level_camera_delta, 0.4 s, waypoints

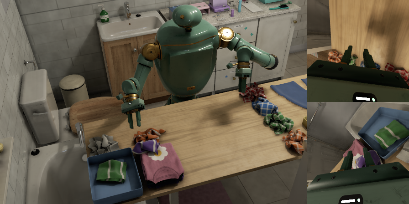R -163 1031 1144, 9 52 -85, -89 43 17, 32. L 412 1054 1408, -8 86 -51, -10 50 86, 34. Base. Camera 1243, -4 62 79, 100 7 0

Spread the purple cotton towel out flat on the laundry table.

R543526539501527463500 L500500500 B500500500
